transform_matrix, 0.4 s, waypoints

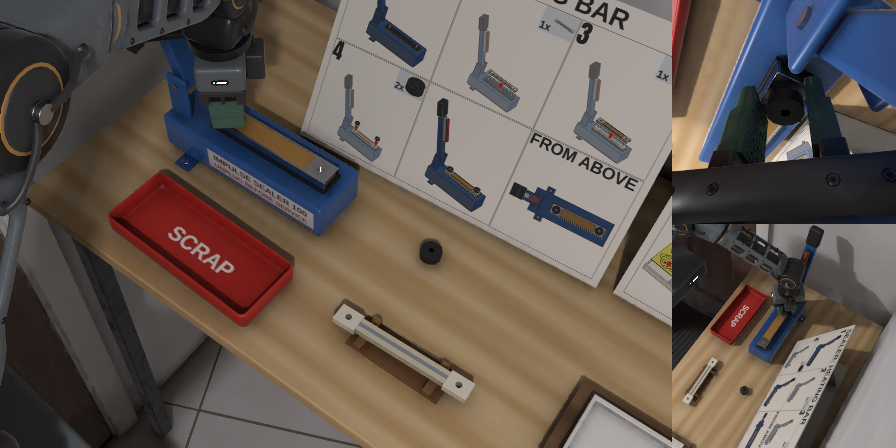R 551 161 94, 1 0 -100, 72 69 0, 32. Camera 107 -375 815, 45 37 -81, 65 -76 2
matrix: -0.692 0.722 0.006 0.551 0.722 0.692 0.001 0.161 -0.004 0.005 -1.000 0.094; gripper: 0.032

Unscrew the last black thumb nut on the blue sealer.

matrix: 0.100 0.995 0.003 0.551 0.995 -0.100 0.004 0.162 0.004 0.003 -1.000 0.094; gripper: 0.039
